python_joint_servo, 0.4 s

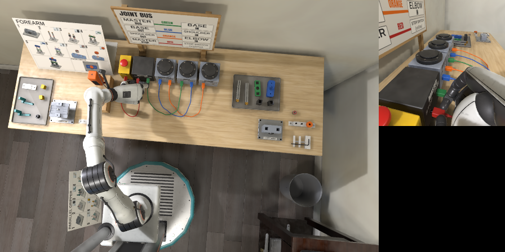R joints -19 28 96 -77 71 138, 736 34 836, 54 -5 -84, -10 -100 0, 2, tips 23 50 154, 26 81 157, 9 64 89, -14 61 80, -31 59 72. Torso joints 357. Base. Camera 322 -262 2205, 14 1 -99, 5 -100 0
arm.servo_j([-0.329, 0.485, 1.681, -1.339, 1.235, 2.417])
arm.gripper.move(0.002)
arm.move_thumb(0.023, 0.050, 0.154)
arm.move_index(0.026, 0.081, 0.157)
arm.move_middle(0.009, 0.064, 0.089)
arm.move_ring(-0.014, 0.061, 0.080)
arm.move_little(-0.031, 0.059, 0.072)
torso.move(0.357)
base.move(0.000, 0.000, 0.000)

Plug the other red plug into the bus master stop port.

arm.servo_j([-0.331, 0.510, 1.642, -1.338, 1.265, 2.410])
arm.gripper.move(0.000)
arm.move_thumb(0.028, 0.070, 0.143)
arm.move_index(0.031, 0.059, 0.143)
arm.move_little(-0.030, 0.059, 0.073)
